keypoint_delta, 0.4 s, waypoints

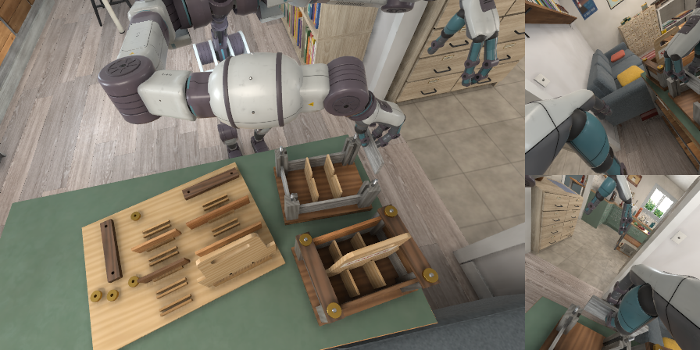R 248 561 419, 3 100 0, 99 -3 11, 3, tips 21 46 153, 34 70 155, 9 71 154. L 477 477 605, 1 100 0, -34 0 94, 119, tips 21 14 152, 30 -130 154, 6 -130 154. Camera 1523, -6 86 50, 100 7 0

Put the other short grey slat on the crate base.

R500593498503499505494500504t504520493i498489496m499490495 L500500500
